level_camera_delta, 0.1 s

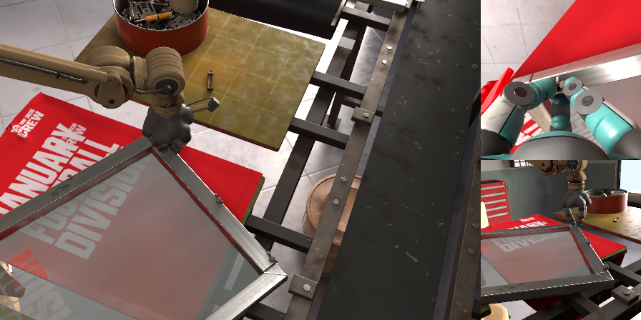R -98 939 710, 0 100 0, -14 0 -99, 9, tips 0 -16 119, 12 7 121, -13 8 122. Camera 1001, 5 81 58, 100 -6 0

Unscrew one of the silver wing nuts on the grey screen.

R500501500500446500507t500497502i507504503m498501501
